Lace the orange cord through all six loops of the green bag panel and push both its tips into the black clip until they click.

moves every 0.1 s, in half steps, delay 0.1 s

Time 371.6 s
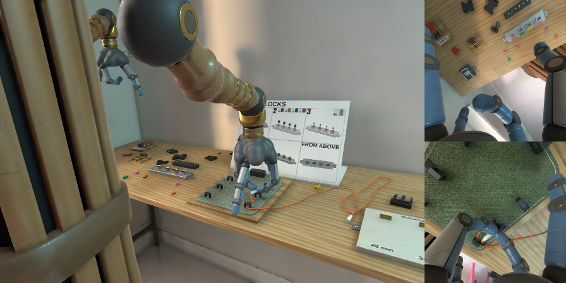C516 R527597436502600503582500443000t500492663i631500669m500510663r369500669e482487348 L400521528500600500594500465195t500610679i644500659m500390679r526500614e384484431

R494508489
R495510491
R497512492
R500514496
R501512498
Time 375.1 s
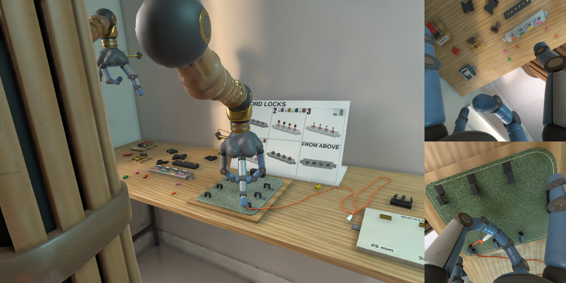C516 R518595449501600503600500491000t500492663i630500669m500509663r369500669e486488354 L400521528500600500594500465195t500610679i644500659m500390679r526500614e384484431

R486508503498488499500i501500499r499500499
R486510503498490499500
R485508505498490499500
R485508505497488501500
R487508506497488501500
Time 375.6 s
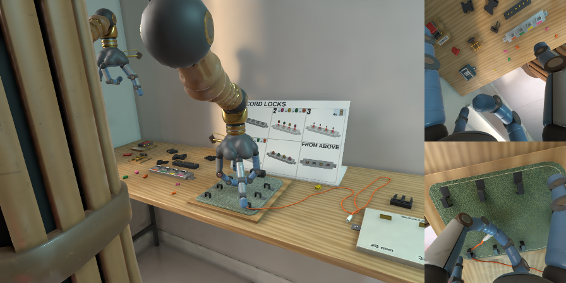C516 R514598451500600501600500501000t500492663i630500669m500509664r369500669e488488356 L400521528500600500594500465195t500610679i644500659m500390679r526500614e384484431

R490506503500492500500
R491504501500494500500
hold
hold
hold
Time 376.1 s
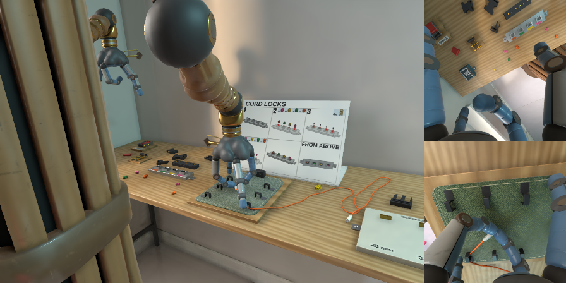C516 R511600452500600500600500509000t500492663i630500669m500509664r369500669e488488358 L400521529500600500594500465195t500610679i644500659m500390679r526500614e384484431

hold
R501500498
hold
R503498499
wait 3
R499500497
R500502496
hold
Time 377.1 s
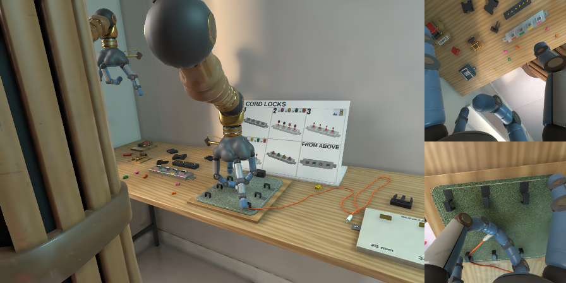C516 R512600452500600500600500509000t500492663i630500669m500509664r369500669e488488358 L400521529500600500594500465195t500610679i644500659m500390679r526500614e384484431

R501502496
R501504496
R500504496
R500504496
hold
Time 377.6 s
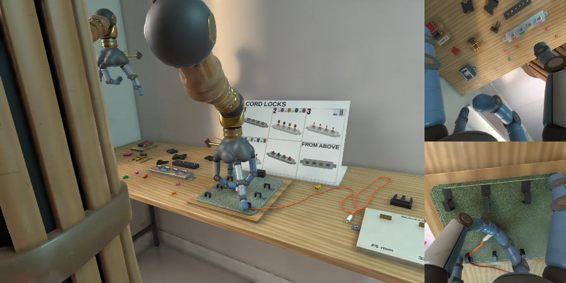C516 R512601452500600500600500509000t500492663i630500669m500509664r369500669e488488358 L400521529500600500594500465195t500610679i644500659m500390679r526500614e384484431

hold
hold
R499500497t500500499m500497498
R497500497t500499500m500499500
R497500497m500501500
R498500499t500498500m500502500
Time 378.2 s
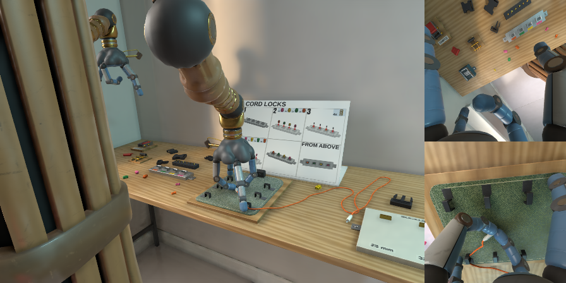C516 R512601451500600500600500509000t500491662i630500669m500509664r369500669e488488358 L400521529500600500594500465195t500610679i644500659m500390679r526500614e384484431

R498502499t500497500m500503500
R501502498t500497500m500504500
R501502498t500494500i506500496m500506499r495500497
R501502498i511500493r493500495
R501502498i510500493r491500494
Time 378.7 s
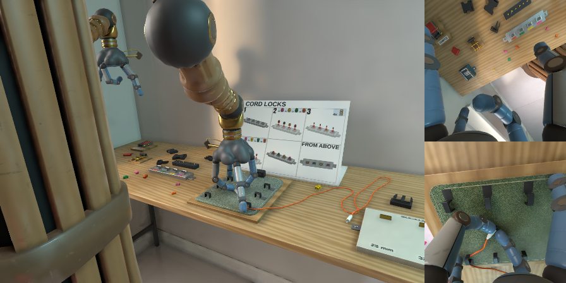C516 R511602451500600500600500509007t500487663i632500668m500514663r368500668e488488359 L400521529500600500594500465195t500610679i644500659m500390679r526500614e384484431

Ri509500493r488500490
Rr492500493
Rr495500496
Ri502500498
hold
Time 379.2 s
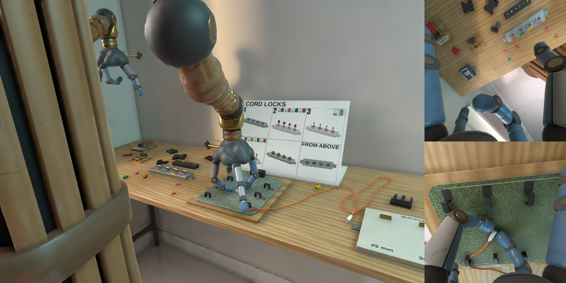C516 R511602451500600500600500509014t500483662i645500659m500517663r355500658e488488359 L400521529500600500594500465195t500610679i644500659m500390679r526500614e384484431

hold
hold
hold
hold
hold
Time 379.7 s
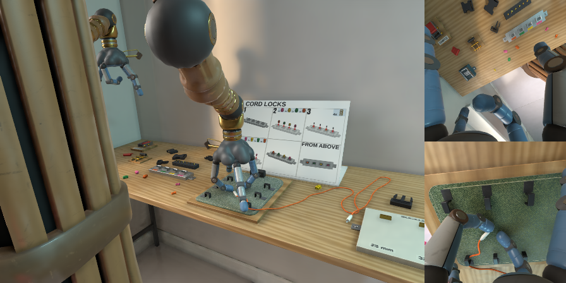C516 R511602451500600500600500509014t500483662i646500657m500517663r354500658e488488359 L400521529500600500594500465195t500610679i644500659m500390679r526500614e384484431

hold
hold
hold
hold
hold
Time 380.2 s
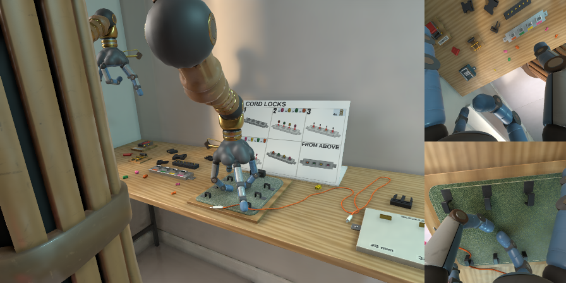C516 R511602451500600500600500509014t500483662i646500657m500517663r354500658e488488359 L400521529500600500594500465195t500610679i644500659m500390679r526500614e384484431

hold
hold
hold
hold
hold
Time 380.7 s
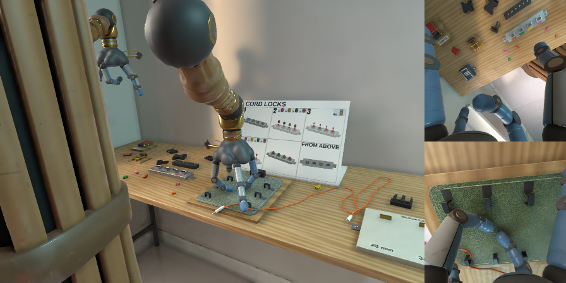C516 R511602451500600500600500509014t500483662i646500657m500517663r354500658e488488359 L400521529500600500594500465195t500610679i644500659m500390679r526500614e384484431

hold
hold
hold
hold
hold
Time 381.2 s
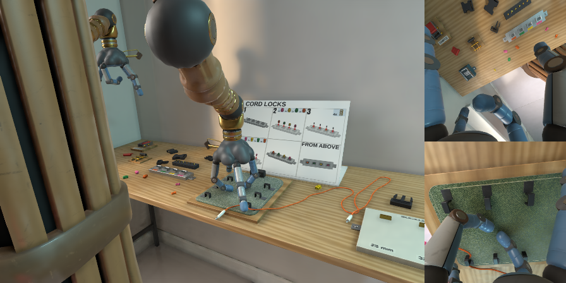C516 R511602451500600500600500509014t500483662i646500657m500517663r354500658e488488359 L400521529500600500594500465195t500610679i644500659m500390679r526500614e384484431

hold
hold
hold
hold
hold
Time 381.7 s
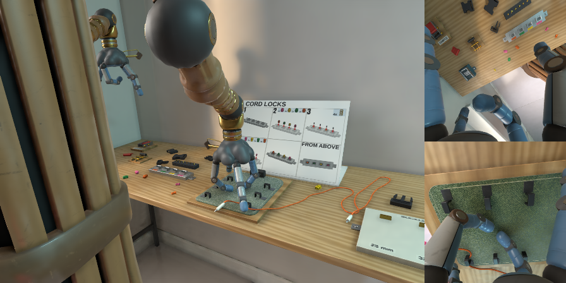C516 R511602451500600500600500509014t500483662i646500657m500517663r354500658e488488359 L400521529500600500594500465195t500610679i644500659m500390679r526500614e384484431

hold
hold
hold
hold
hold
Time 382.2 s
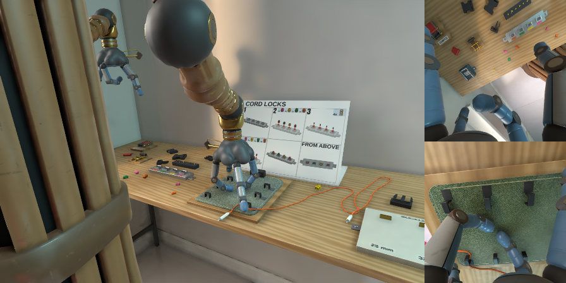C516 R511602451500600500600500509014t500483662i646500657m500517663r354500658e488488359 L400521529500600500594500465195t500610679i644500659m500390679r526500614e384484431

hold
hold
hold
hold
hold
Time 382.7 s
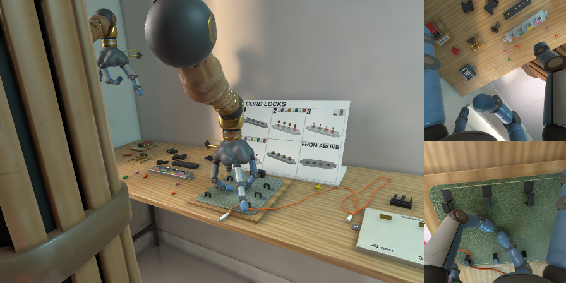C516 R511602451500600500600500509014t500483662i646500657m500517663r354500658e488488359 L400521529500600500594500465195t500610679i644500659m500390679r526500614e384484431

hold
hold
hold
hold
hold
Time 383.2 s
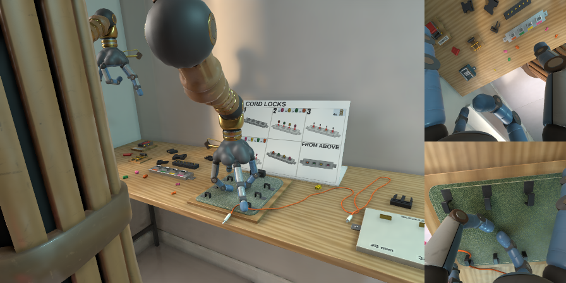C516 R511602451500600500600500509014t500483662i646500657m500517663r354500658e488488359 L400521529500600500594500465195t500610679i644500659m500390679r526500614e384484431

hold
hold
hold
hold
hold
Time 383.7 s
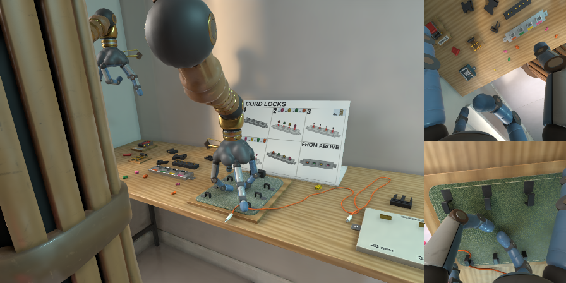C516 R511602451500600500600500509014t500483662i646500657m500517663r354500658e488488359 L400521529500600500594500465195t500610679i644500659m500390679r526500614e384484431

hold
hold
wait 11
R500490496500498500500t500497500m500503500
R500478494500494500500
R501468492500488500500
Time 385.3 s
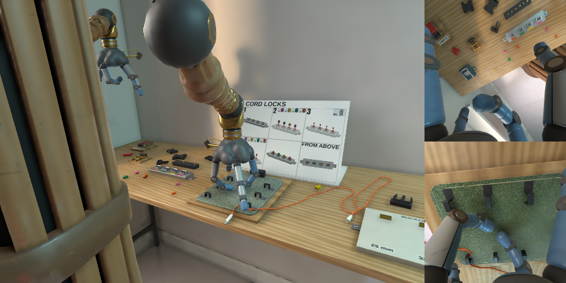C516 R511601451500600500599500510017t500482662i646500657m500518663r354500658e488488358 L400521529500600500594500465195t500610679i644500659m500390679r526500614e384484431

R500464489500482500500
R499472487500474500500
R498484484500468500500
R497490481498466499500
R497490481498466499500
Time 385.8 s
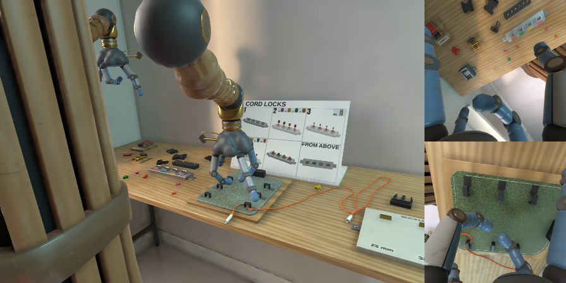C516 R511594448500600500594500533020t500480663i646500657m500520663r354500658e486488353 L400521528500600500594500465195t500610679i644500659m500390679r526500614e384484431

R497490481500466500500
R497488481500466500500
R497488481500466500500
R499488482500466500500
R497492480500466500500
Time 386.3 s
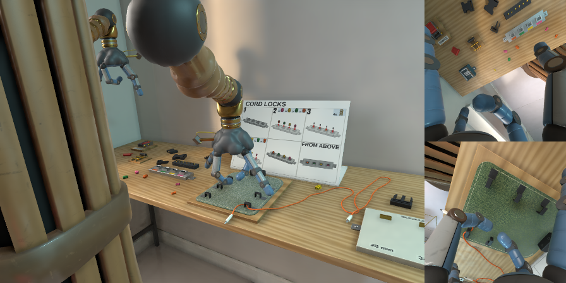C516 R510591443500600500578500562020t500480663i646500657m500520663r354500658e485487348 L400521529500600500594500465195t500610679i644500659m500390679r526500614e384484431

R496494479500466500500
R496496479499466497500
R496498477499466497500
R494500476499466497500
R494500476499464497500
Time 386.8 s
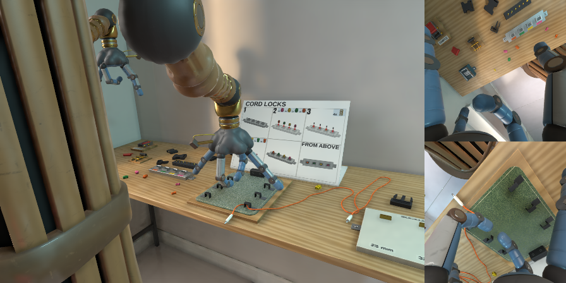C516 R509590438501600500556499583020t500480663i646500657m500520663r354500658e484486342 L400521529500600500594500465195t500610679i644500659m500390679r526500614e384484431

R494500476499464497500
R496502477499466497500
R496502477501466498500
R494500476501466498500
R494500476499466497500
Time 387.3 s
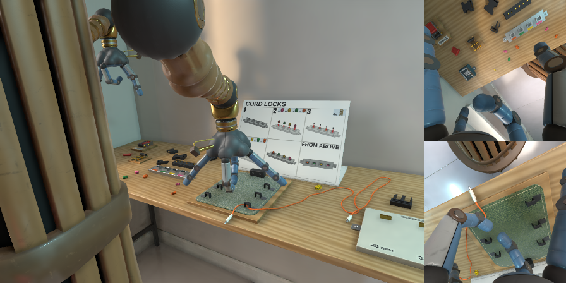C516 R508590432504600500521499598020t500480663i646500657m500520663r354500658e485485336 L400521529500600500594500465195t500610679i644500659m500390679r526500614e384484431

R496500477500466496500
R494500476499466497500
R494500476499466497500
R496500477501466498500
R497502475501466498500
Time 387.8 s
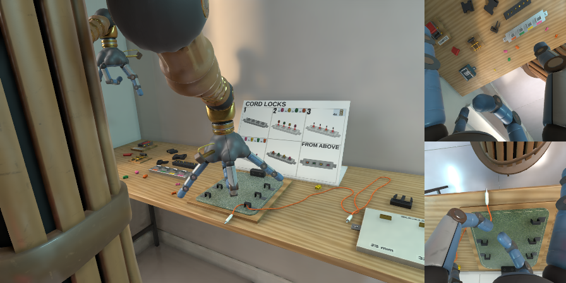C516 R507590426506600501487500599020t500480663i646500657m500520663r354500658e486483329 L400521529500600500594500465195t500610679i644500659m500390679r526500614e384484431

R494504476501466496500
R495508474503466493500
R497512475503468493500
R495514474503468493500
R495514474505466493500
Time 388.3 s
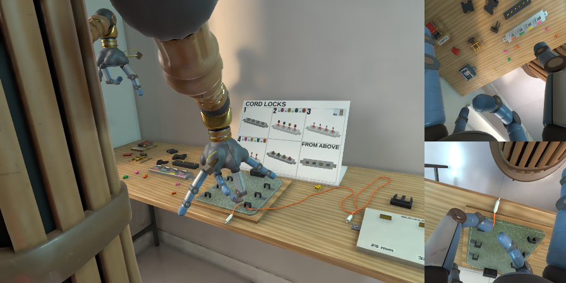C516 R506593419510599505456500590020t500480663i646500657m500520663r354500658e489481321 L400521528500600500594500465195t500610679i644500659m500390679r526500614e384484431

R497514475505468493500
R498512478505474493500
R498508484502482494500
R497502490501490498500
hold
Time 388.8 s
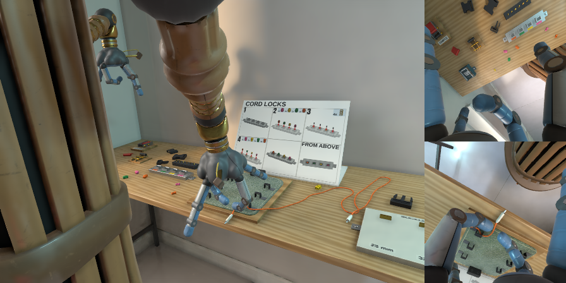C516 R505596414514598511435501576020t500480663i646500657m500520663r354500658e493478314 L400520528500600500594500465195t500610679i644500659m500390679r526500614e384484431

hold
hold
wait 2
R498504499500496500500
R498508499499490502500
R500512500499484502500
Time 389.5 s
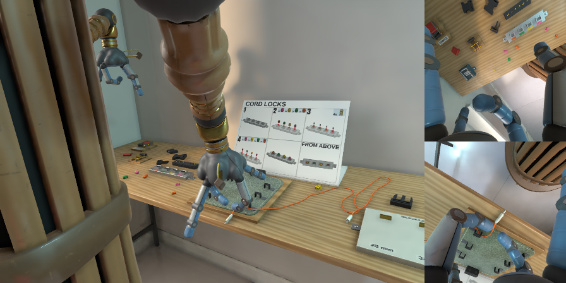C516 R505596414513598512433500574020t500480663i646500657m500520663r354500658e494478314 L400521528500600500594500465195t500610679i644500659m500390679r526500614e384484431

R501516498497480501500
R499518497497478503500
R498516499499480504500
R499516497499486502500
R501516496
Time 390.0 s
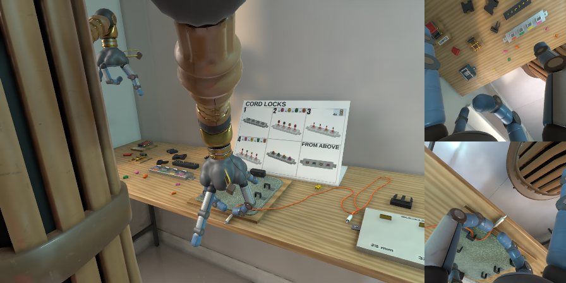C516 R504601415509599512420500560020t500480663i646500657m500520663r354500658e498479316 L400521529500600500594500465195t500610679i644500659m500390679r526500614e384484431

R499512497500498500500
R498508499
R498504499
hold
hold
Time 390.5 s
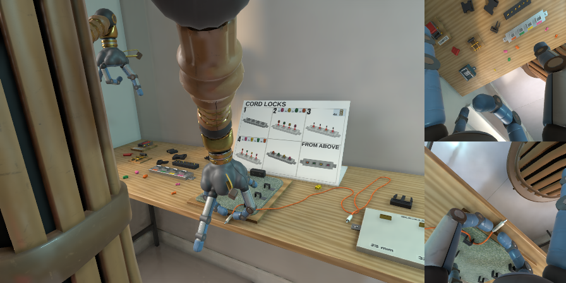C516 R504604414508599512419500559020t500480663i646500657m500520663r354500658e499479318 L400521528500600500594500465195t500610679i644500659m500390679r526500614e384484431

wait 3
R500502500
hold
R501502498
R499502497
R499504497
R499504497500498500500
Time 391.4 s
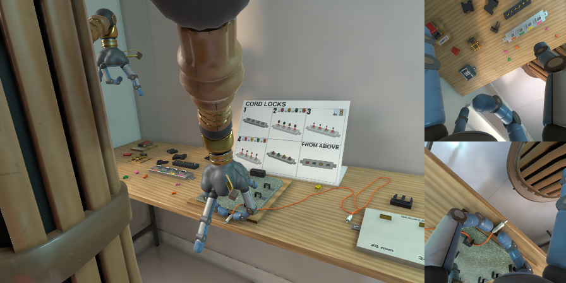C516 R504605415508599512419500559020t500480663i646500657m500520663r354500658e498479318 L400521529500600500594500465195t500610679i644500659m500390679r526500614e384484431

hold
R500502500
hold
hold
hold
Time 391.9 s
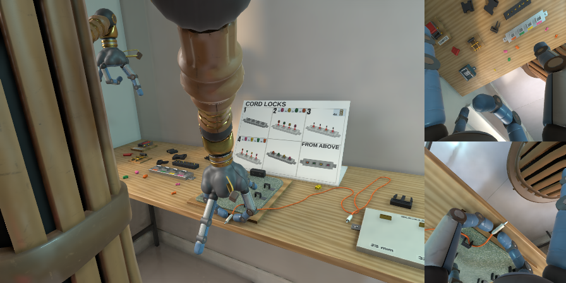C516 R504605415508599512419500558020t500480663i646500657m500520663r354500658e499480319 L400521529500600500594500465195t500610679i644500659m500390679r526500614e384484431

R499500497t500505500m500495500
hold
Rt500505500m500495500
Rt500505500m500495500
Rt500505500m500495500
Rt500505500m500495500
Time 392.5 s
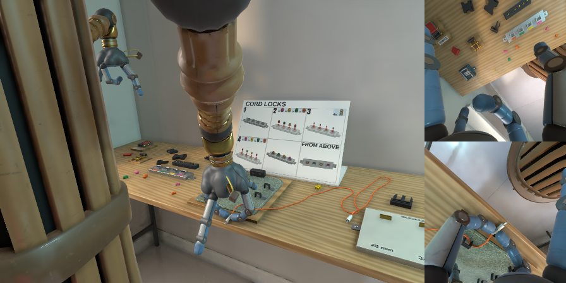C516 R504606415508599512419500558006t500488663i646500657m500513663r354500658e499480319 L400521528500600500594500465195t500610679i644500659m500390679r526500614e384484431

Rt500500499m500499499
Rt500501498i496500503m500496496r502500502
Ri493500506r505500504
Rt500503499i492500506r507500506
Ri493500505m500496498r506500505
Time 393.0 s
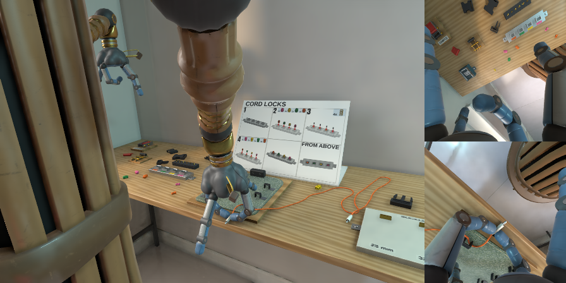C516 R504606415508599512419500558004t500489662i641500661m500512662r358500661e499480319 L400521528500600500594500465195t500610679i644500659m500390679r526500614e384484431

Ri493500505r507500505
Ri495500504
Ri496500503r504500503
Ri495500503r505500503
hold
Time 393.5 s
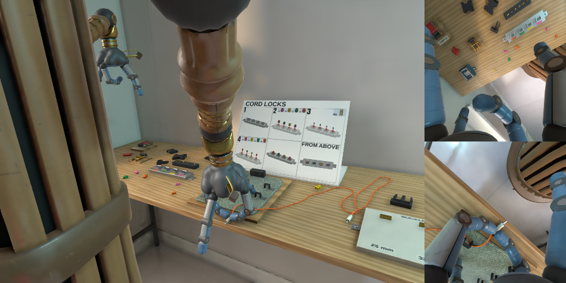C516 R504606415508599512419500558002t500490663i633500668m500511663r366500667e499480319 L400521528500600500594500465195t500610679i644500659m500390679r526500614e384484431

hold
Ri499500501r502500501
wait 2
R500496500
R500490500
R500484500500502500500
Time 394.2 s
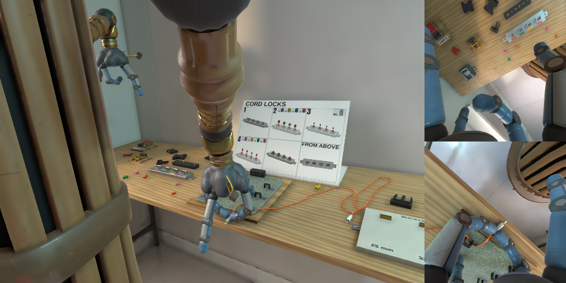C516 R504605415508599512419500558001t500490662i629500670m500510662r371500670e499480318 L400521528500600500594500465195t500610679i644500659m500390679r526500614e384484431

R499482502497504501500t500502498m499498499
R500482504497506503500
R501480507496508505500
R501482507494510504500m500498499
R501482507494512504500
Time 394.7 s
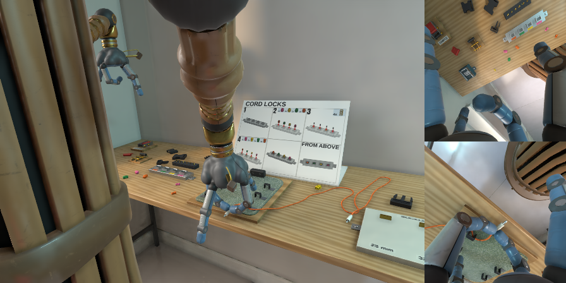C516 R505600416506599508422500563001t500490662i629500670m500510662r371500670e498480318 L400521528500600500594500465195t500610679i644500659m500390679r526500614e384484431

R501488509496518505500
R501494509497524503500
R498496510497528501500
R498494510497530503500
R498496510499530504500
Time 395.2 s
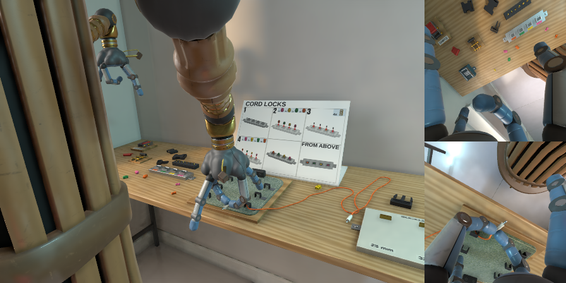C516 R504598419504600504437500578001t500490662i629500670m500510662r371500670e495481322 L400521528500600500594500465195t500610679i644500659m500390679r526500614e384484431

R498496510499530502500
R498496510499530502500
R499496513499530504500
R498496510499530504500
R498496510499528504500
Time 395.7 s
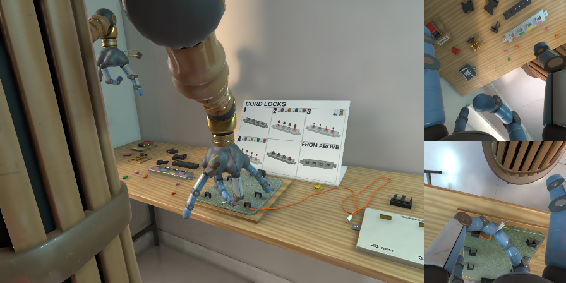C516 R504597422502600502463499593001t500490662i629500670m500510662r371500670e491483326 L400521528500600500594500465195t500610679i644500659m500390679r526500614e384484431

R498496510499530502500
R500498511499530502500
R501498507499530502500
R501498507500530500500
R501500507500530500500
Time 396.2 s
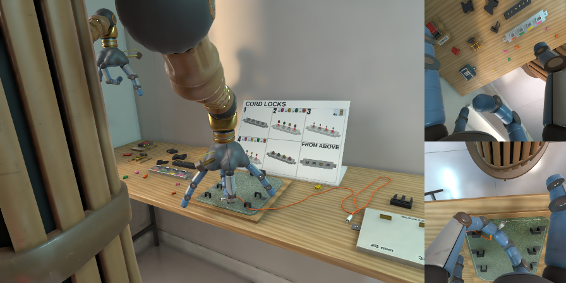C516 R504596425500600500492500600001t500490662i629500670m500510662r371500670e488484330 L400521529500600500594500465195t500610679i644500659m500390679r526500614e384484431

R503500508500530500500
R503498508500530500500
R503498508500530500500
R503500508500530500500
R501500507500530500500
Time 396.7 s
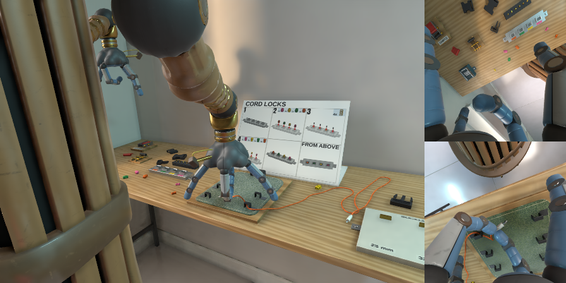C516 R505596428500600500521500598001t500490662i629500670m500510662r371500670e486485333 L400521529500600500594500465195t500610679i644500659m500390679r526500614e384484431

R501498507500530500500
R503498508500530500500
R503500508502530501500
R501500507502530501500
R501498507500530500500
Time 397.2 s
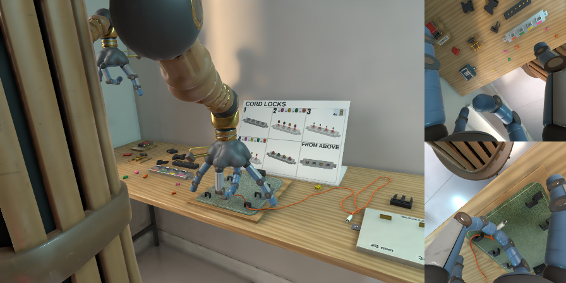C516 R506596430500600500549500587001t500490662i629500670m500510662r371500670e484485336 L400521529500600500594500465195t500610679i644500659m500390679r526500614e384484431

R503498508500530500500
R504500506500530500500
R505500504500530500500
R507498505500530500500
R507498505500530500500
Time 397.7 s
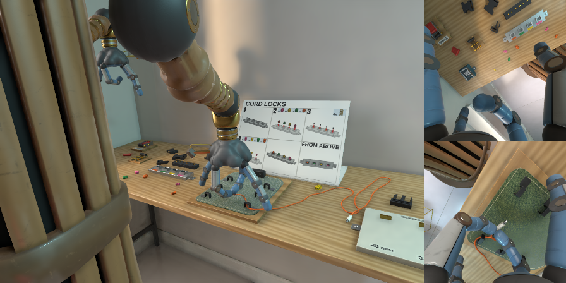C516 R507596432500600500572500569001t500490662i629500670m500510662r371500670e483486339 L400521529500600500594500465195t500610679i644500659m500390679r526500614e384484431

R507500503500530500500
R507500503500530500500
R505498504500530500500
R505498504500530500500
R506500502500530500500
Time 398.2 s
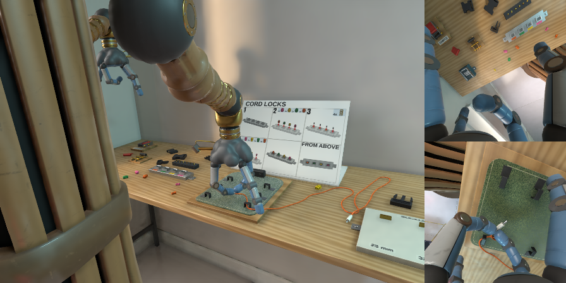C516 R509596434500600500589500545001t500490662i629500670m500510662r371500670e482486341 L400521529500600500594500465195t500610679i644500659m500390679r526500614e384484431

R507500503502530501500
R507500503503530499500
R505500504501530498500
R505498504500530500500
R507498503500530500500
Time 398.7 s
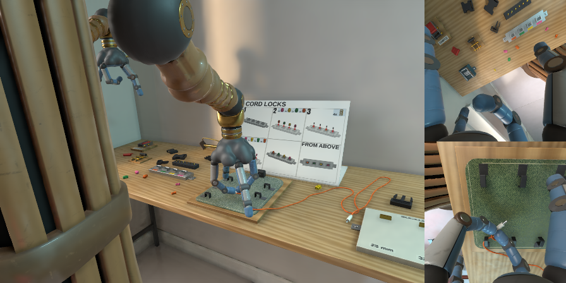C516 R510597435500600500598500519001t500490662i629500670m500510662r371500670e481486343 L400521528500600500594500465195t500610679i644500659m500390679r526500614e384484431

R508500501500530500500
R507500499502528501500
R507500499503528499500
R507502499503530499500
R507502499503530499500
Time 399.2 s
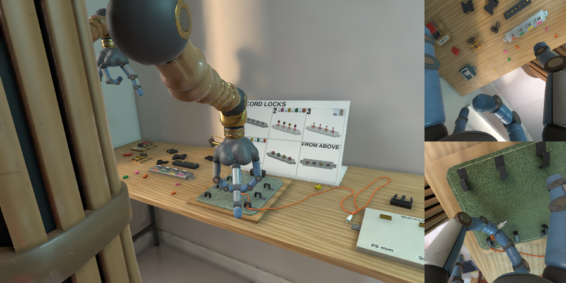C516 R512597436500600501600500490001t500490662i629500670m500510662r371500670e480486344 L400521529500600500594500465195t500610679i644500659m500390679r526500614e384484431

R508502497503530499500
R508502497503530499500
R505502498503530499500
R503500497502524501500
R503500497502516501500
